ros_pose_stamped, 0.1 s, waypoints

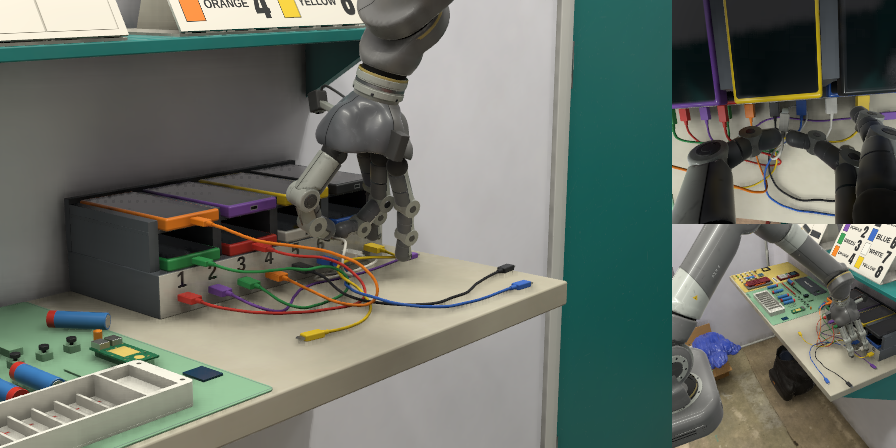R 698 194 61, 27 14 -95, -6 -98 -17, 4, tips 0 -15 159, 30 95 176, 0 12 161, -30 95 176. Camera -204 1061 352, 70 -68 -22, -70 -72 -1
pose: {position: {x: 0.6975, y: 0.1936, z: 0.0606}, orientation: {x: -0.987, y: 0.043, z: -0.133, w: 0.079}}
gripper: {position: 0.0041}
thumb: {thumb_x: 0.0000, thumb_y: -0.0152, thumb_z: 0.1586}
index: {index_x: 0.0303, index_y: 0.0947, index_z: 0.1760}
middle: {middle_x: 0.0000, middle_y: 0.0122, middle_z: 0.1606}
ring: {ring_x: -0.0303, ring_y: 0.0946, ring_z: 0.1760}

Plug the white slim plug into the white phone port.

pose: {position: {x: 0.6964, y: 0.1939, z: 0.0614}, orientation: {x: -0.987, y: 0.049, z: -0.131, w: 0.078}}
gripper: {position: 0.0002}
thumb: {thumb_x: 0.0000, thumb_y: -0.0023, thumb_z: 0.1504}
index: {index_x: 0.0303, index_y: 0.0949, index_z: 0.1758}
middle: {middle_x: 0.0000, middle_y: -0.0064, middle_z: 0.1493}
ring: {ring_x: -0.0303, ring_y: 0.0944, ring_z: 0.1761}
